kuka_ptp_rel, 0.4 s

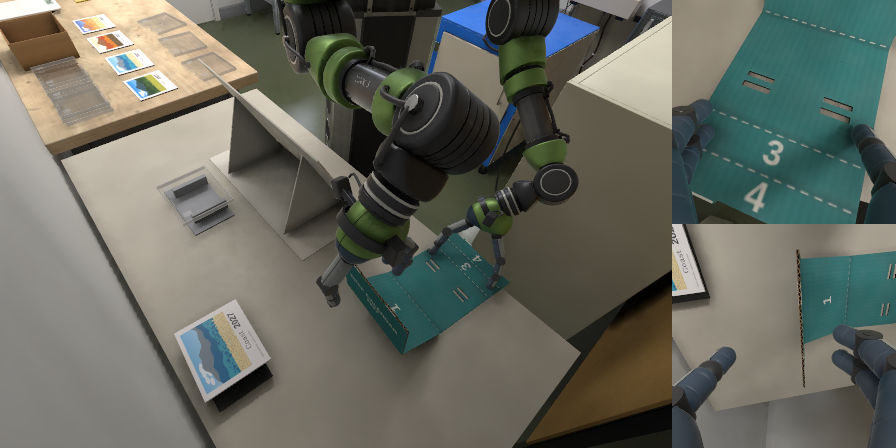R joints -12 11 96 -37 -96 -109, 541 -185 233, -2 4 -100, -40 91 4, 83, tips 0 -51 145, 12 49 147, -12 49 146. L joints 3 -5 67 52 -82 4, 422 81 21, 47 -48 -74, -75 -66 -5, 119, tips 0 69 146, 12 -67 146, -12 -68 147. Torso joints 836. Base. Camera 771 -284 654, -61 14 -78, 17 98 5

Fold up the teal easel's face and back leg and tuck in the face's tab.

R: PTP_REL {A1 10.33, A2 5.13, A3 -10.25, A4 9.00, A5 6.53, A6 -6.08}
R: GRIP(82.8)
L: GRIP(104.4)
L: SET_middle({middle_x 0.0, middle_y 1.2, middle_z 0.3})
